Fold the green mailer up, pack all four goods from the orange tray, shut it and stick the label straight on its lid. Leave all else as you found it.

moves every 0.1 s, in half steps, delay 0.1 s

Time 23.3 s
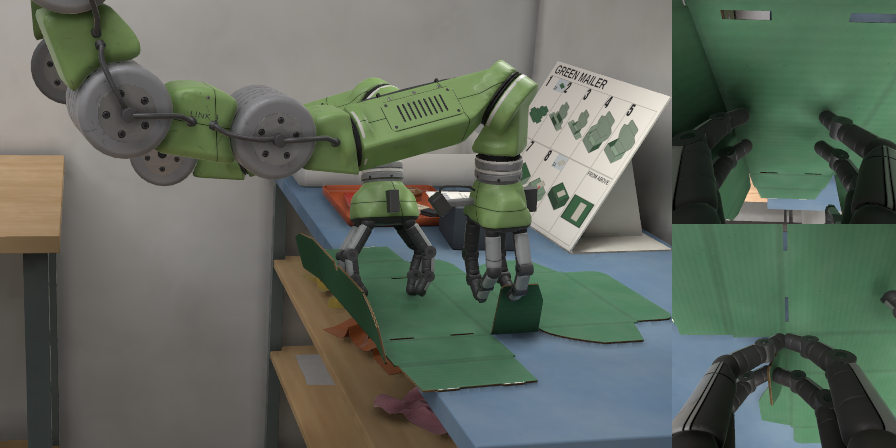C516 R559621594505600502474500597000t519497645i518506645m482493639r482481644e484567566 L526632622508594468597500526070t519543646i518457647m482457646r482542646e446589643

Rt499529480
R491498497 Lt500503501
R474496491t500529480
R461496489i500458468r500534481 Li500503501
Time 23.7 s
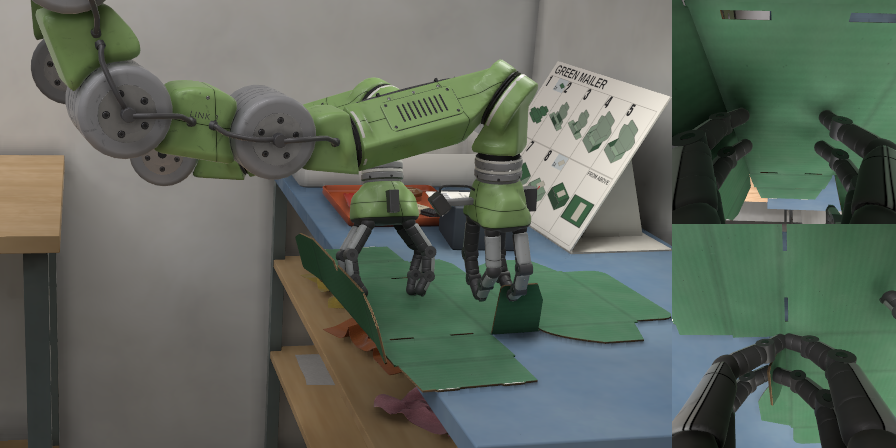C516 R558621594506600502474500597000t518497645i518506645m482494640r482481644e481568566 L526631622508594468597500526070t519542646i518456647m482457646r482542646e446589643

R456500487
R456506487
R457514488 Lt501506501i500505501
R460522492i500458467 Li500507501
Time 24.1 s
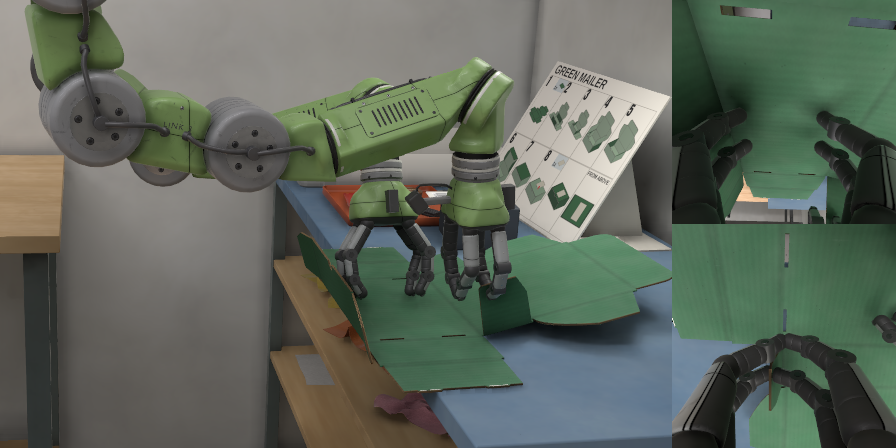C516 R550620591507600502474500597000t518497645i518506646m482493640r482481644e474571563 L526632622509594468597500526072t518541647i518453647m482457646r482542646e446589643

R459530496498504501500 Lt501506500i500509501
R466532498497506499500
R479528498m500474479r500534482 Li500510501
Lt501504500i500510501
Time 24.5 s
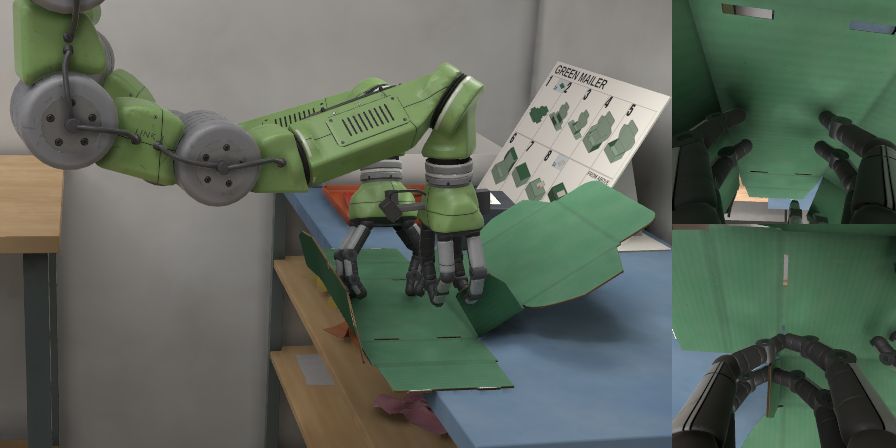C516 R543622590510599501476502597000t518497645i518506646m482493639r482481643e467575562 L526632622508594468597501526074t518544647i518454646m482457646r482542646e446589643

Li500510501
hold
R493524504501506504500 Li500511501
R486534515499518498500 Lt501502500
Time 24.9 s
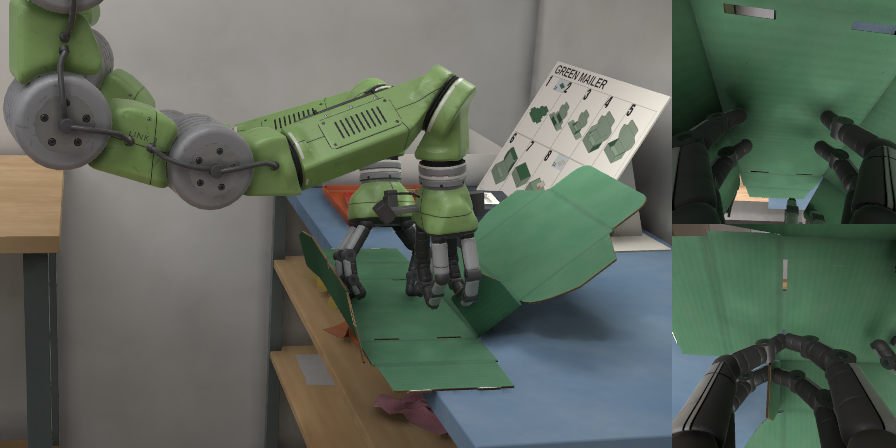C516 R543623590511599501477502597000t518497645i518506646m482493639r482481643e466575562 L526632622508594468597501526074t518544647i518454646m482457646r482542646e446589643

R480540523498528494500 Li500512501
R484544528499532496500
R491542530502534499500m500475480 Lt501500500i500512501
R496540528503536501500
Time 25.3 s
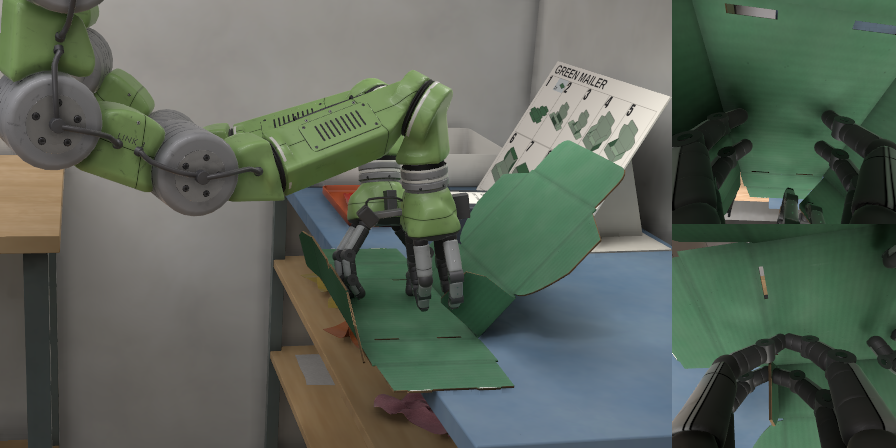C516 R540625595518598497496504600000t518497645i518506646m482493638r482480642e462578563 L525632622508594468597501526074t519546646i518456646m482457646r482542646e446589643

R502538527504536501500 Lt500498500i500512501
R508532525504536501500r500534484
R511528522505536503500m500473479 Lt500497500
R513526521505536503500 Lt500497501i500513502
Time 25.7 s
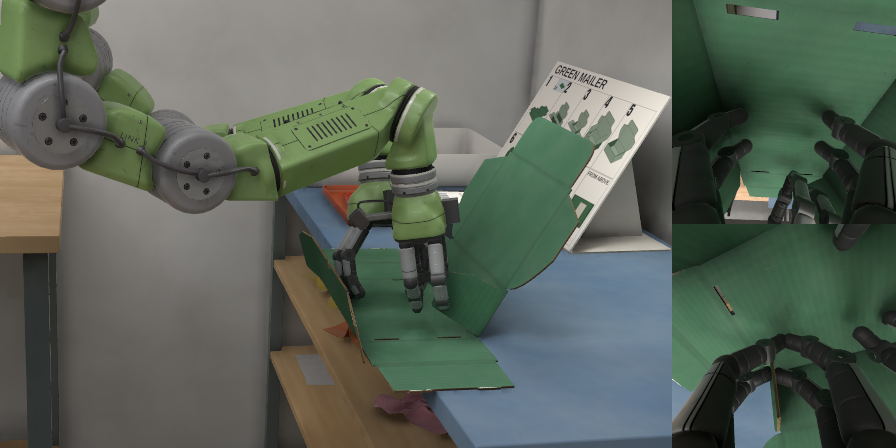C516 R539628601520598494522502598000t518497645i518506646m482494640r482481642e463577566 L525632622508594467596501526074t519546646i518456646m482457646r482542646e446589643

R511528515505528503500
R506534506m500471477 Lt500497500
R504536499 Lt500497500i500515501
R504542492m500471476 Lt500496500
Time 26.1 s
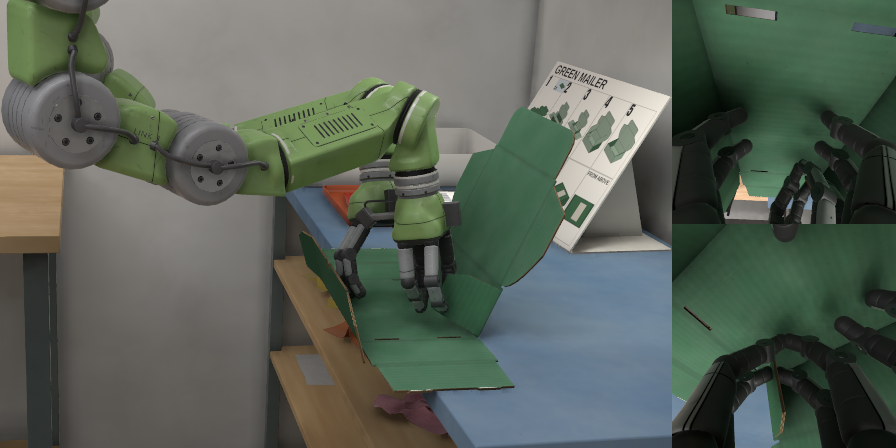C516 R540630605520598492537500593000t518497645i518506646m482495641r482481642e464576568 L525631622508594467596501527073t519544647i518455647m482457646r482542646e446589643

R506538492
hold
Ri500459468 Li500513500
hold
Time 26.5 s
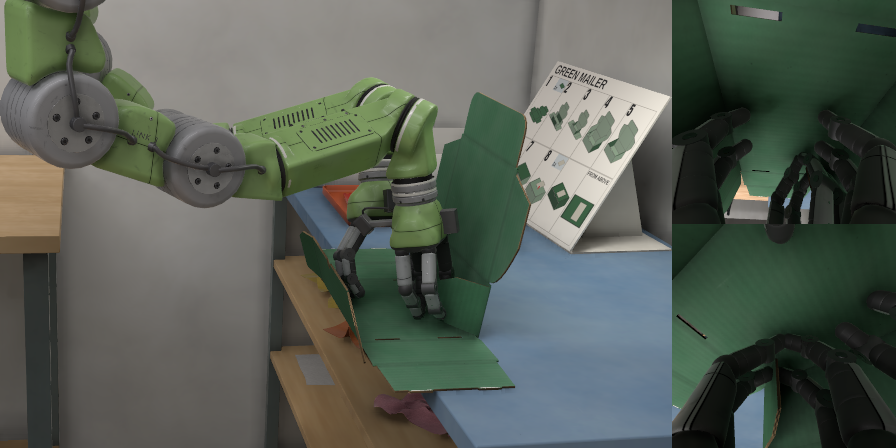C516 R540632605520598493537500593000t518497645i518506645m482495641r482482642e464577568 L525631622508594467596501527068t518542647i518458647m482457646r482542646e446589643

hold
R508532491503500510500 L498498526503504497500t500505500i500507500m500495500r500506500
R510534491507500515500 L492476555508506498500t500506499i500506500
R508536491508498518500 L492474580515510500500t500506500i500497500m500495500r500505500
R503536491508498518500 L491490597520512502500i500490499
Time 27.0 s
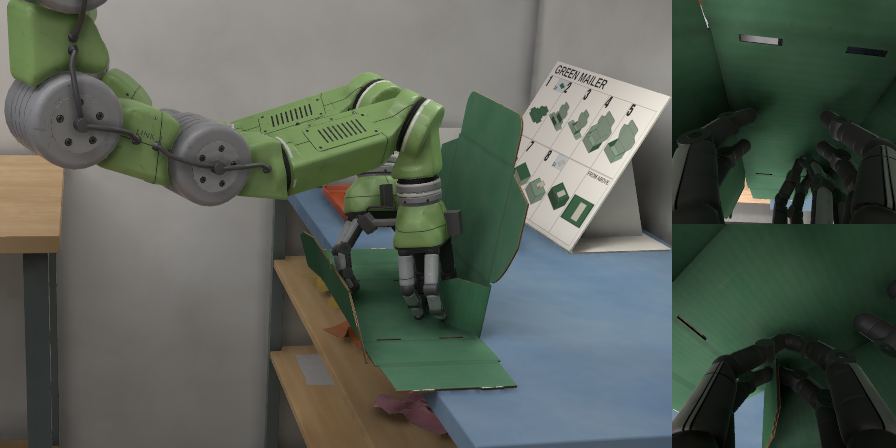C516 R541632605515599495538499593000t518497645i518506645m482495641r482482642e467575568 L524628629508595470597500524066t518546647i518464647m482454646r482547646e445588645

R501538491505498517500 L487502605516510503500t500501500i500489499
R501540491505500515500 L488502609511504503500
R501538491504500511500 L488502609509502503500i500495500
L492502607508500504500
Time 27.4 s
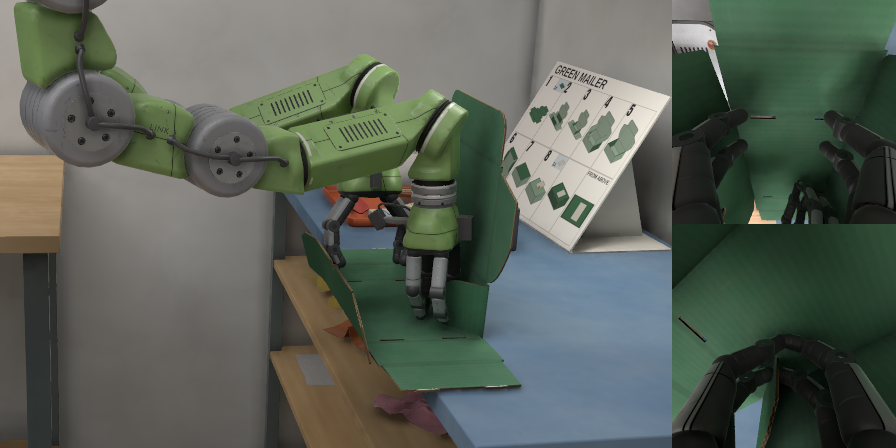C516 R541633605506600498537499593000t518497645i518506645m482495641r482482642e471573569 L520628651505598479598499519078t518548647i518454646m482452646r482548646e445585651

L507502603503500501500
L527504594497500499500
L554508565491500499500
L568510531491500499500
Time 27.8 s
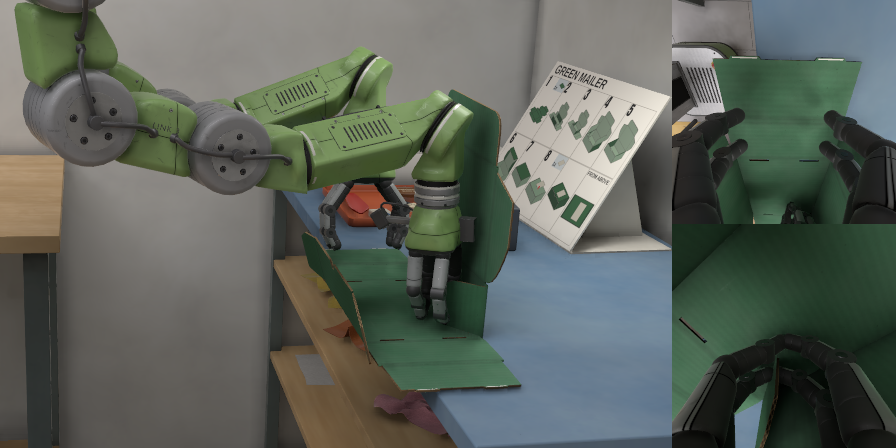C516 R541633605505600499537499593000t518497645i518506645m482495641r482482642e471573569 L522628672505598479598500519080t518548647i518452647m482452646r482548646e451582659

L557510486494500500500
L527508452
L489504445504500499500
L462502453508500500500
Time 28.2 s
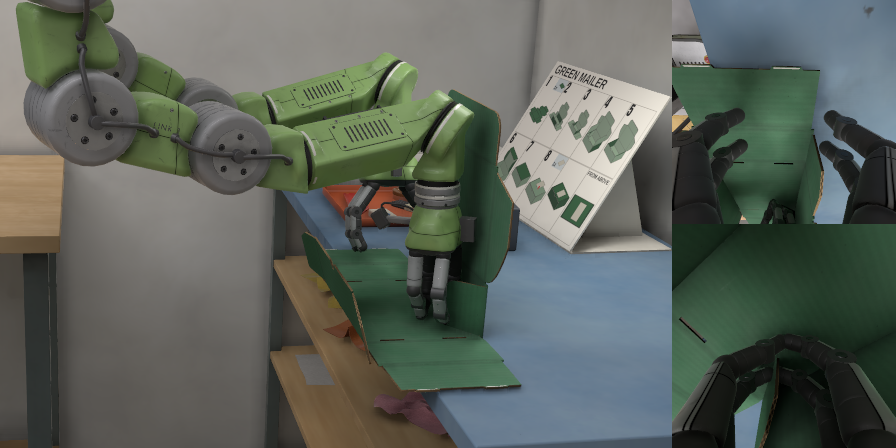C516 R541633605505600499537500593000t518497645i518506645m482495641r482482642e471573569 L530630668504597475598500519080t518548647i518452647m482452646r482548646e455581658

L453502452509500501500
L461502443507500502500
L481502433507500502500r500498500
L498502425505500503500
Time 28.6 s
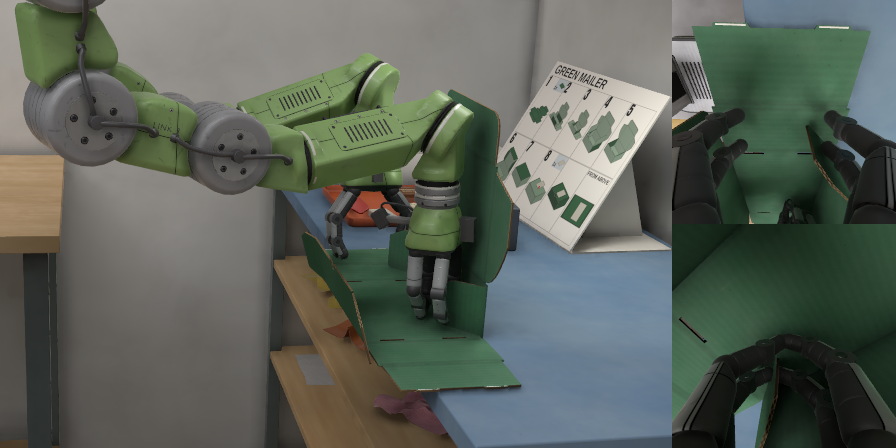C516 R541633605505600499537500593000t518497645i518506645m482495641r482482642e471573569 L521629658505598480598499519080t518548647i518452647m482452646r482549646e445586651

L516502424505500503500
L526504429506500505500r500500501
L532502448508502504500
L528500476507502502500
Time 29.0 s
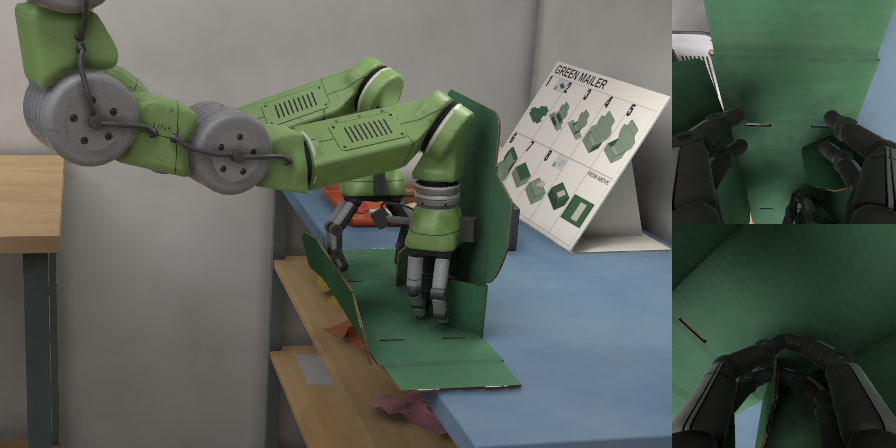C516 R541633605505600499537499593000t518497645i518506645m482495641r482482642e471573569 L523629644503599485598500520080t518548647i518452647m482452646r482547647e448585646

L508498525504500501500
L485500572
L479500599r500502499
L485500607
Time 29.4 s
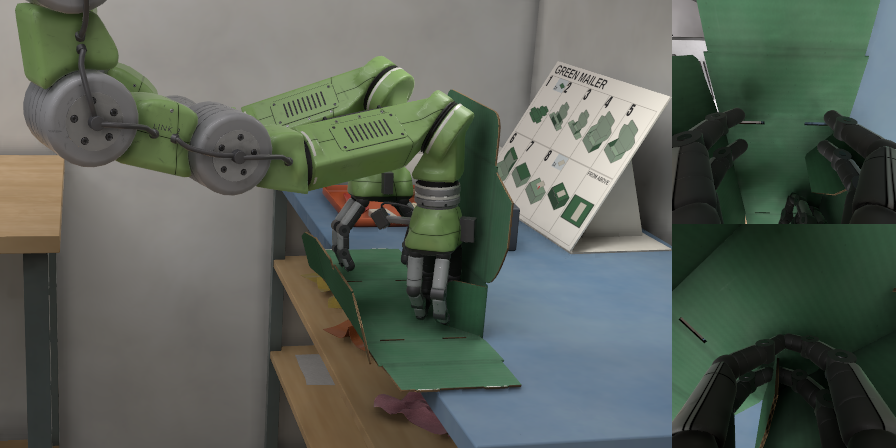C516 R541633605505600499537499593000t518497645i518506645m482495641r482482642e471573569 L523629652503599488598500519080t518548647i518452647m482452646r482547647e447585650

L492500607
L496500600
L499502563503500501500
hold
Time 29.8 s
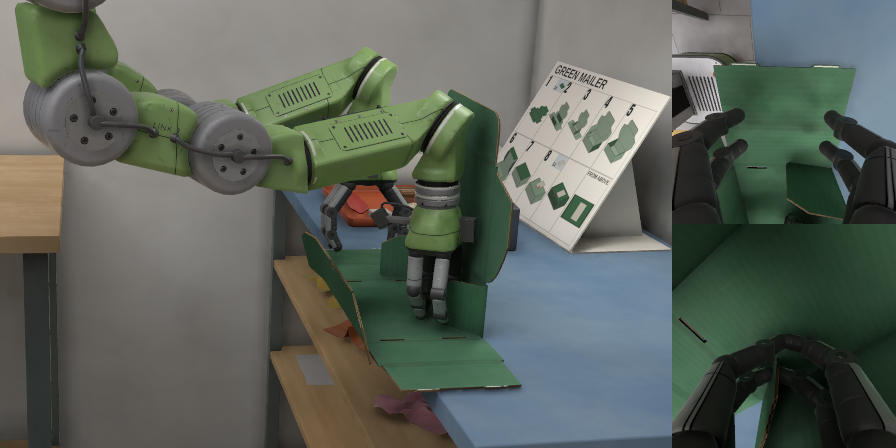C516 R541633605505600499537499593000t518497645i518506645m482495641r482482642e471573569 L520628673503599487598500519080t518548647i518452647m482452646r482548646e448583657

L504502499
hold
hold
hold
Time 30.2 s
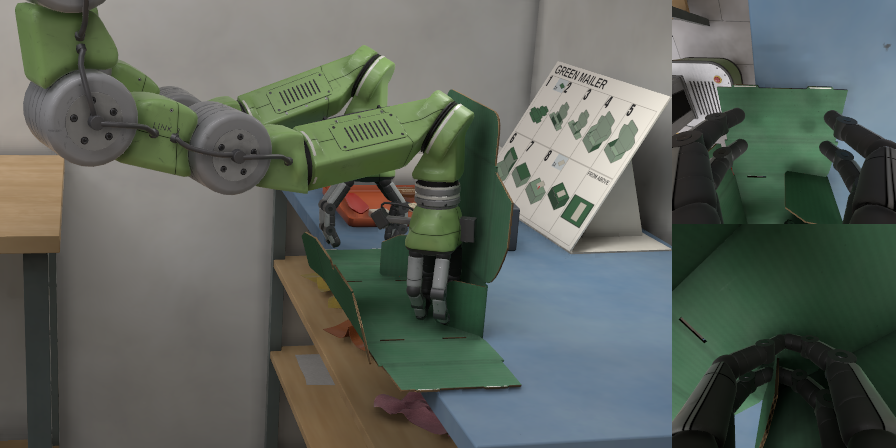C516 R541633605505600499537499593000t518497645i518506645m482495641r482482642e471573569 L520628674503599488598500519080t518548647i518452647m482452646r482548646e448583657

L506504498
L510504497
L510504497
hold
hold
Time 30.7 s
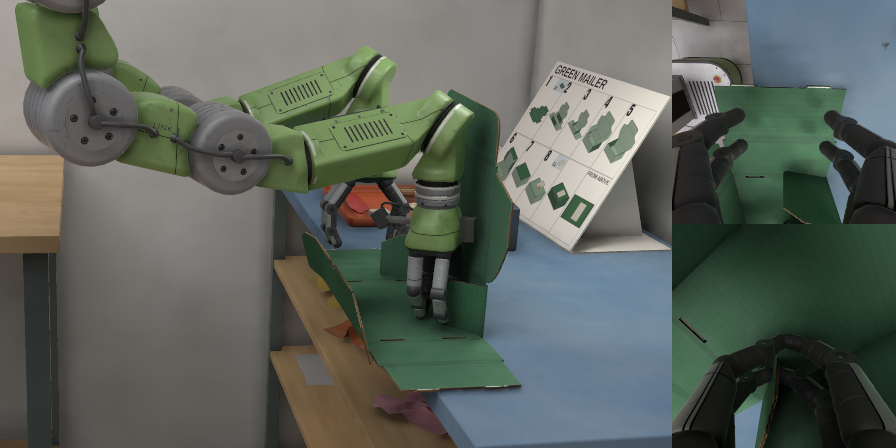C516 R541633605505600499537499593000t518497645i518506645m482495641r482482642e471573569 L520629674503599488598500519080t518548647i518452647m482452646r482548646e449583657

hold
L470504499511500496500t500495500i500505500m500506500r500494500
L437504501523498493500t500489500i500511500m500512500r500488500
L418504499521498493500t500489500i500512500m500512500r500488500
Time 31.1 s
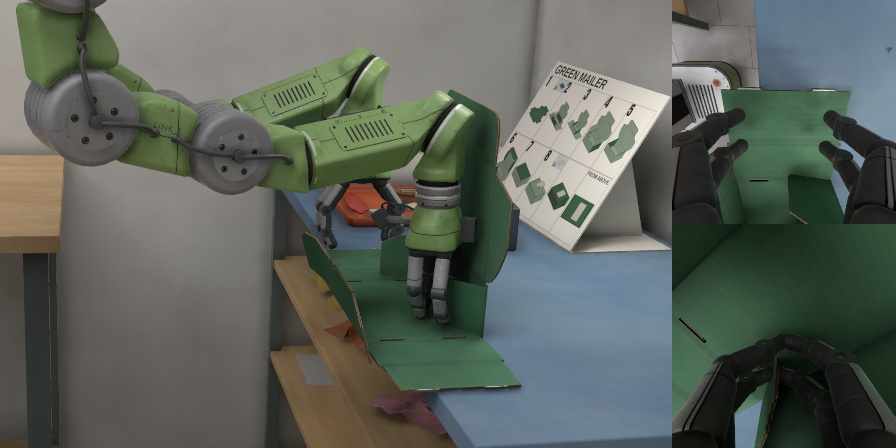C516 R541633605505600499537500593000t518497645i518506645m482495641r482482642e471573569 L514629675506600496598495520072t518544647i518456647m482456646r482544646e441586654

L417502497512500498500t500489500i500512500m500512500r500488500
L419504494506500500500t500489500i500512500m500512500r500488500
L420504494t500489500i500512500m500512500r500488500
L421502487t500488500i500512500m500512500r500488500
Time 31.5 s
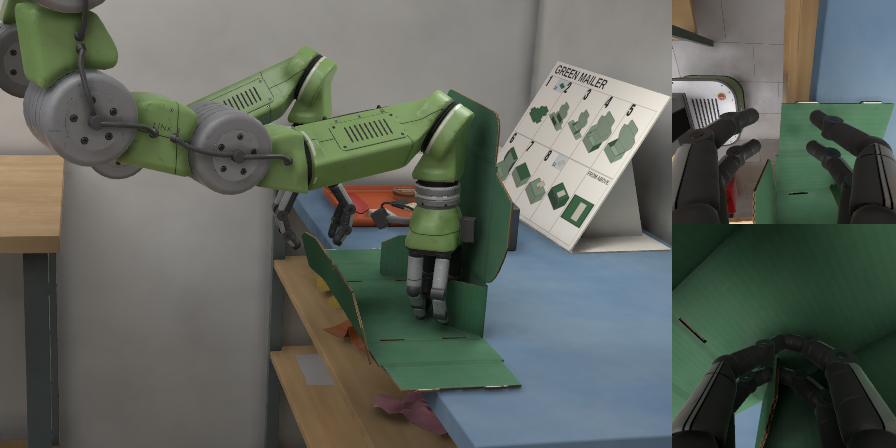C516 R541633605505600499537499593000t518497645i518506645m482495641r482482642e471573569 L496629674508600502598491520043t518530647i518470647m482471647r482529647e423589648

L426502477t500497500i500502500m500501500r500499500
L448504462t500490497i500514496m500513496r500487496
L477504446t500498500i500503500m500502500r500498500
L506504433t500496500i500505500m500504500r500496500
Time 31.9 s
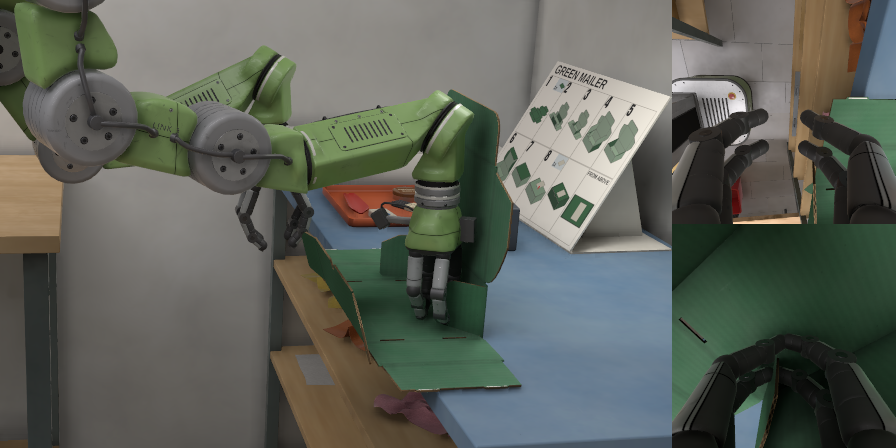C516 R541633605505600499537499593000t518497645i518506645m482495641r482482642e472573569 L484629667508600502598492520023t518520645i518481645m482481645r482519645e411590644

L530502428499500503500t500498500i500504499m500503500r500497500
L550502446t500484494i500524490m500523491r500477491
L564504463t500473487i500538479m500537480r500465481
L567506473t500477489i500531483m500531483r500470484
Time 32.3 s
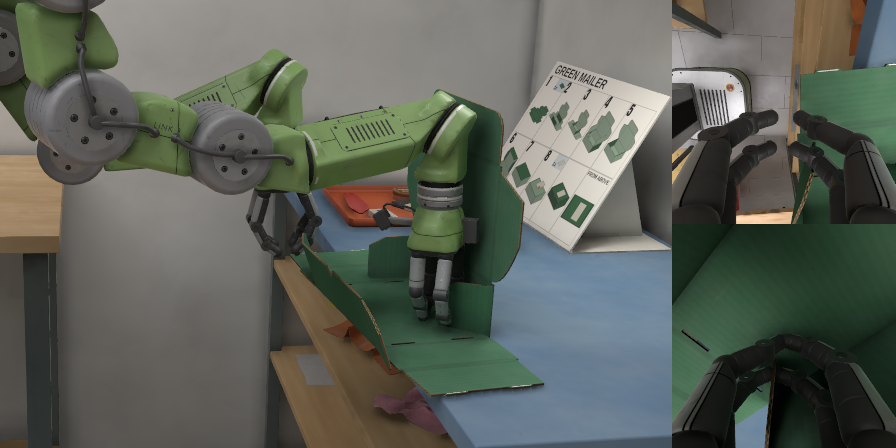C516 R542633603504600498537500593000t518497645i518505645m482495641r482482642e472572569 L493628657508600502597492521000t518508642i518497640m482494641r482505640e417590644

L561506468t500511505i500484507m500487506r500516507
L548512452r500519509
L539504444r500521508
L527502439r500516505
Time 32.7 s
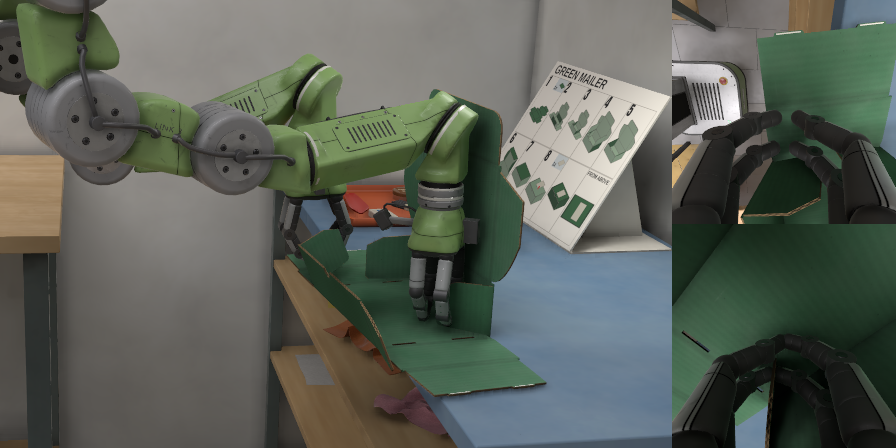C516 R542633603504600499536500593000t518497645i518506645m482495641r482482642e472572569 L503629649507600502598493520018t518518646i518484646m482484646r482521648e426590644

L519502435r500509502
L515502434r500504500
L513500441r500498499
L515502481r500492497
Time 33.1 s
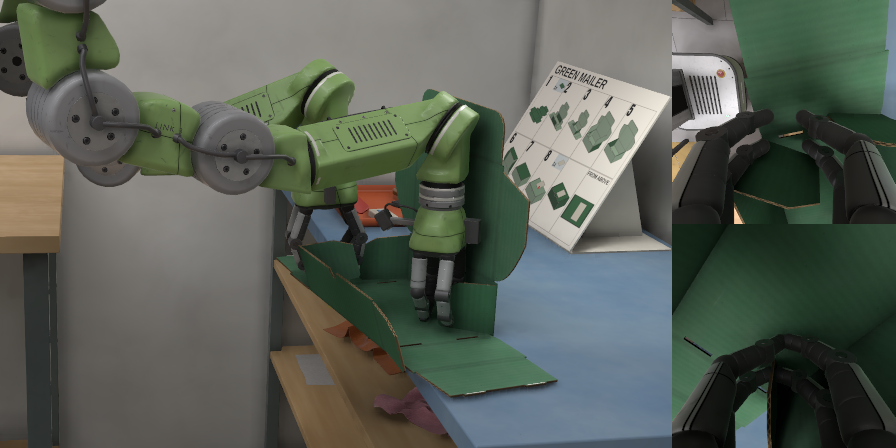C516 R543633603504600498536500593000t518496645i518505645m482495641r482483642e472572569 L505629637507600502598493518022t518519647i518482646m482473648r482528649e428590642

L517502526m500510499r500491498
L509504556m500513498r500493498
R490536501501502502500 L497504570t500499500i500504499m500506498r500493498
L484502574t500497499i500509497m500506497r500489496
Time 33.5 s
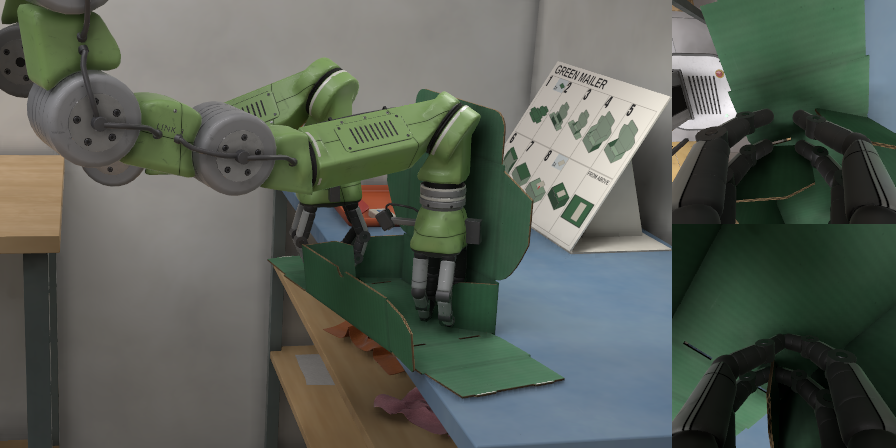C516 R543633603504600500536499593000t518497645i518506645m482495641r482483642e472572568 L506629645507600502598493519019t518517646i518482646m482483646r482519647e428590644

L477502572t500497499i500506498m500502498r500493498
L475502569t500503501i500496501m500498501r500503501
R502500499500500500500 L503500497500500500500i500493502
hold
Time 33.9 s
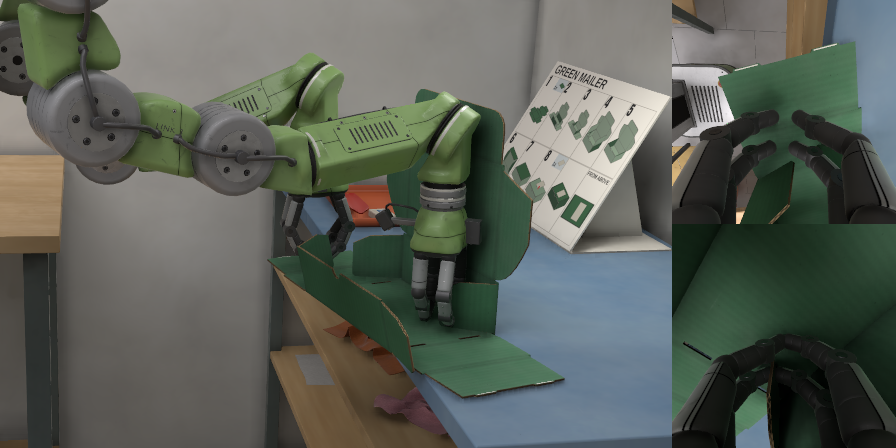C516 R542633603504600499536499593000t518497645i518506645m482495641r482483642e472572568 L502629655508600501598492520018t518517646i518483646m482483646r482516646e425590645

R503502501
hold
hold
hold
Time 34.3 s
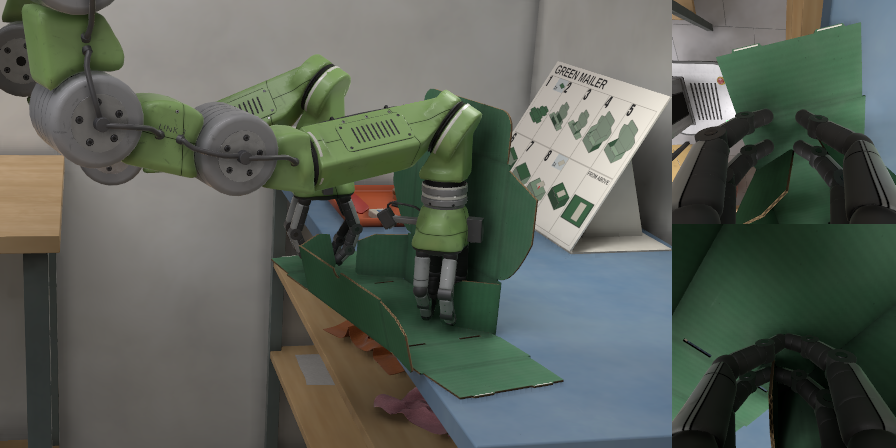C516 R543633604504600499536499593000t518497645i518506645m482495641r482483642e472572568 L504629653507600501598493519022t518519647i518481646m482482646r482519646e426590645

hold
R492526500501502502500 L484502536
R485542500 L472500570
R485542498499502504500 L476500556
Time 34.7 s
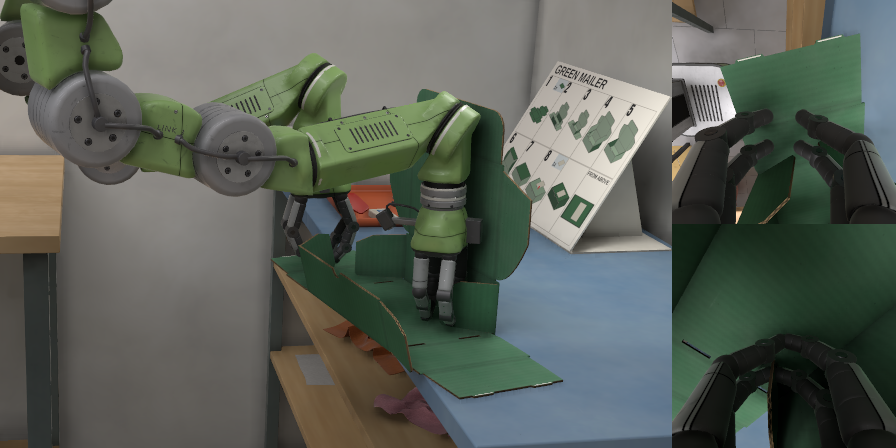C516 R543633604505600500537498593000t518497645i518506645m482495641r482483642e472573568 L501629659507600501598492519022t518519647i518481646m482482646r482519646e424590646

L493502523
hold
R485542498
hold
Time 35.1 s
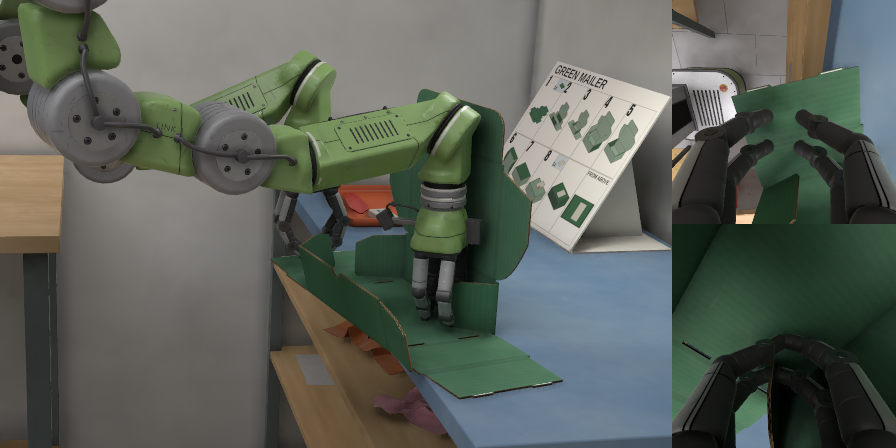C516 R543633604504600500537498593000t518497645i518506645m482495641r482483642e472572568 L500629662507600501598492519022t518519647i518481646m482482646r482519646e424590646

hold
L498500501
hold
L499498503
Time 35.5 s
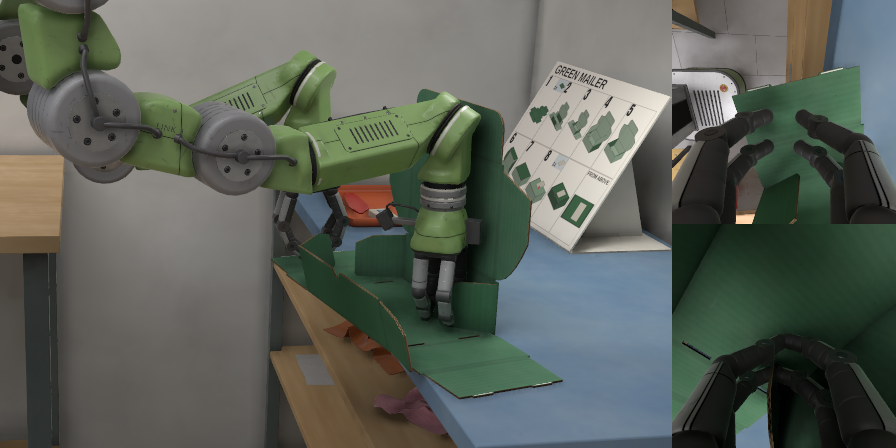C516 R543633604504600500537498593000t518497645i518506645m482495641r482483642e472572568 L499629662507600501598493519022t518519647i518481646m482482646r482519646e423590646

hold
R485542500
hold
R485542500496500501500 L496502493501496502500t500504500i500496500m500495500r500504500
R485542500495500497500 L484502476501486502500t500507500i500493500m500492500r500507500
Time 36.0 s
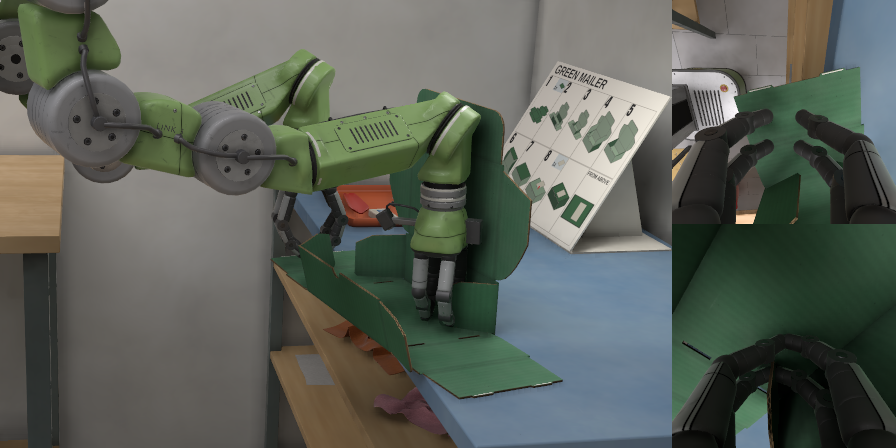C516 R543633604505600500537498593000t518497645i518506645m482495641r482483642e472572569 L499629662507600501598493520022t518519647i518481646m482481646r482519647e423590646

R484544501494500495500 L473502462500478500500m500493500
L467502456500474500500
L469502453500474500500
L479502452498478501500
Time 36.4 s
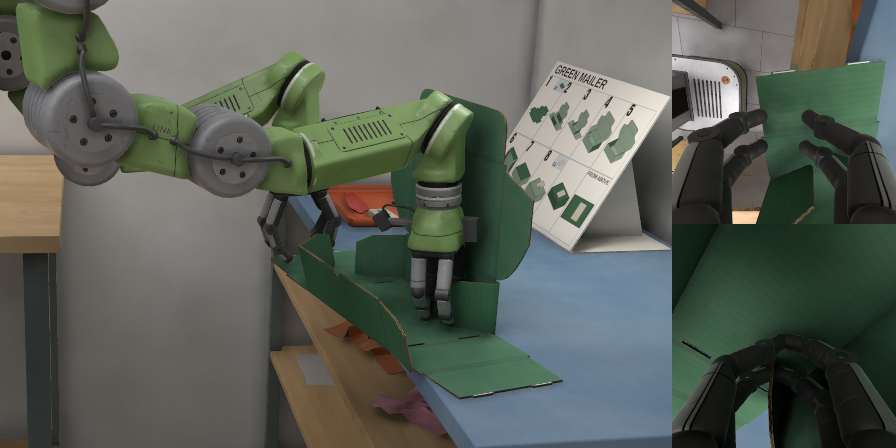C516 R543633604508600498536499593000t518497645i518506645m482495641r482483642e471573569 L493629654507600503593492535035t518526647i518474646m482474647r482525647e416591644

L491502450498486501500
L507502450
L517502448
L524500449
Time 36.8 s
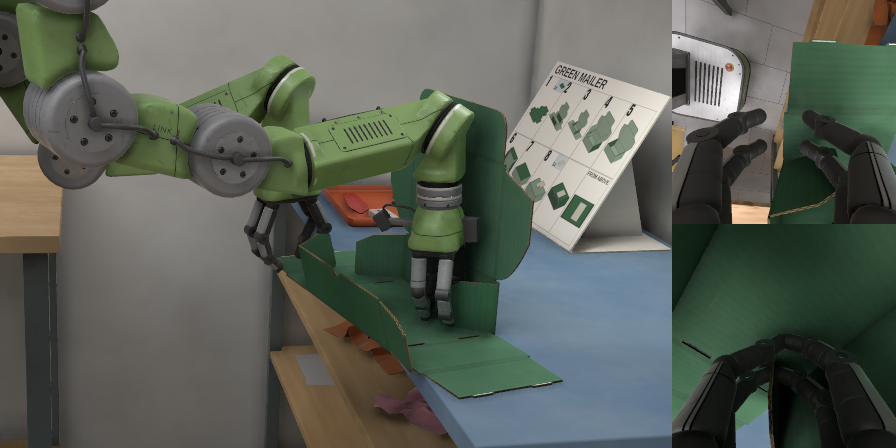C516 R543633604507600498536499593000t518497645i518506645m482495641r482483642e471573569 L492629643507600504590492543036t518526647i518474646m482474647r482526647e416592643

L524500449
L526500448
L525502446498500501500
L525500446
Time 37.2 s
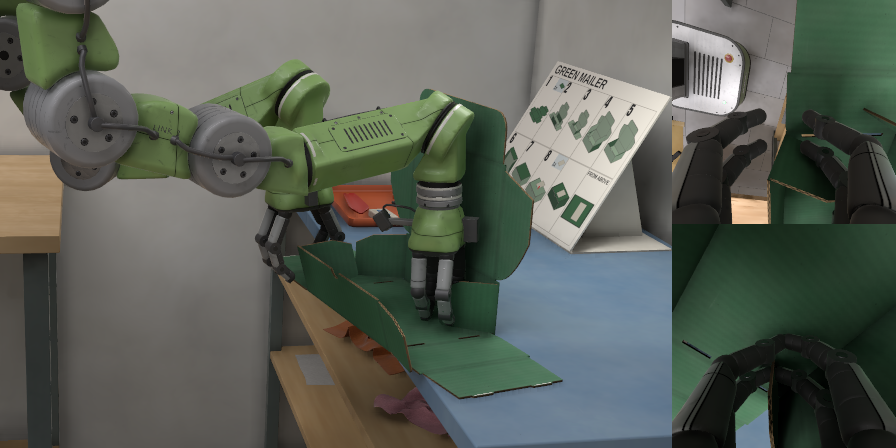C516 R543633604507600498536499593000t518497645i518506645m482495641r482483642e471573569 L497629632506600504590493543036t518526647i518474646m482474647r482526647e422592641

L520500456
L511500476
hold
R485544500
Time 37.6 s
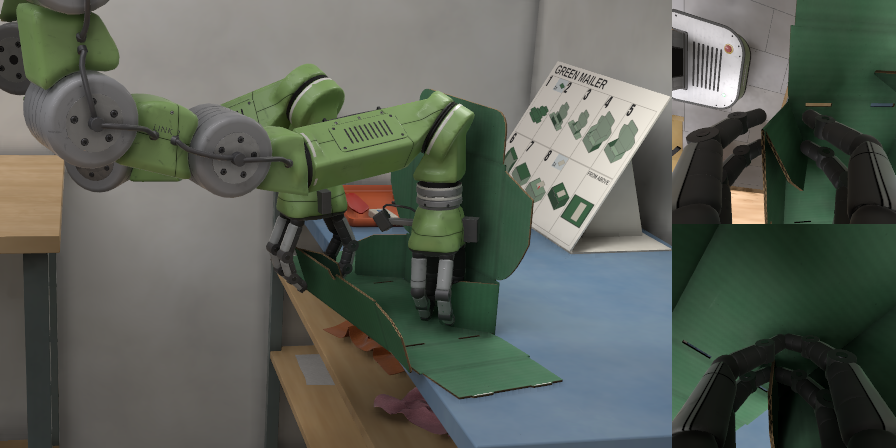C516 R543633604507600499536499593000t518497644i518506645m482495641r482483642e471573569 L500629625506600504590493543036t518526647i518474646m482474647r482526647e426592640

hold
hold
hold
L503502503r500499500
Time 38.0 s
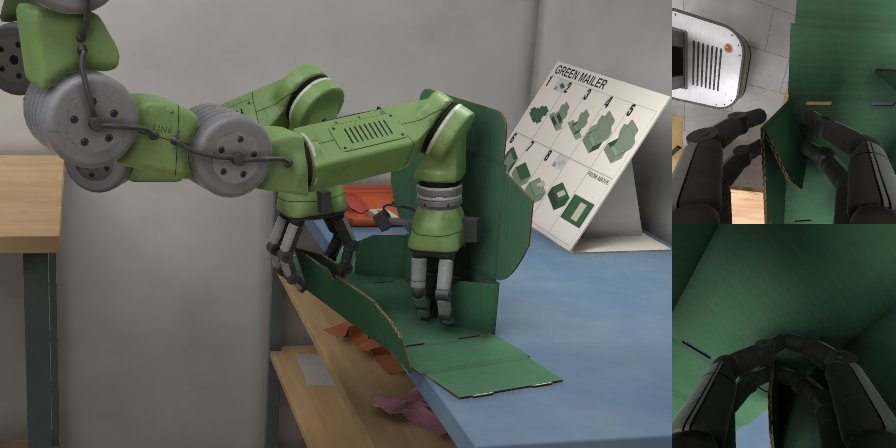C516 R543633604507600498536499593000t518497645i518506645m482495641r482483642e471573569 L500629625507600503590493543036t518526647i518474646m482474647r482526647e426592640

hold
hold
hold
L508502506t500495500i500504500m500504500
L516502510t500489500i500510500m500510500
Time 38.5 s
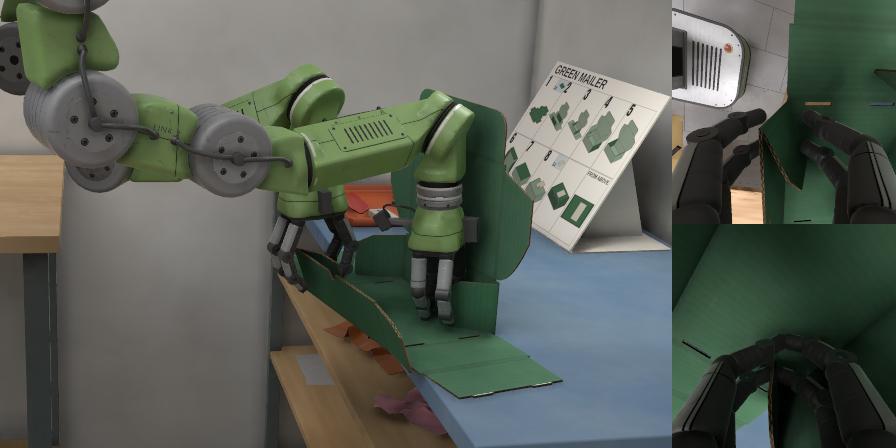C516 R543633604507600498536499593000t518497645i518506645m482495641r482483642e471573569 L501629625507600503590493543034t518525647i518475646m482474647r482526647e426592640

L514500512500504500500t500496499i500505499m500506499r500494499
L511500513500508500500t500489495i500517493m500518493r500479493
L510500518500510500500t500481489i500531483m500531483r500464483
L513500521500512500500t500474485i500540476m500539476r500459476
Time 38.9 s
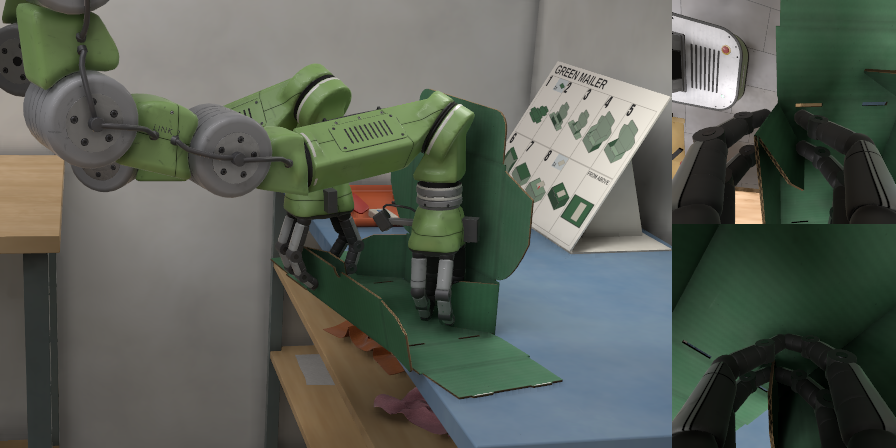C516 R543633604507600499536499593000t518497644i518506645m482495641r482483642e471573569 L503629627506600503592493539008t518511642i518487643m482489643r482511642e428591640

L514498523500514500500t500482489i500531481m500530481r500471482
L516496524501514497500t500490494m500527483
L517496522501514497500i500528483
R484544490496500501500 L517496522501514497500
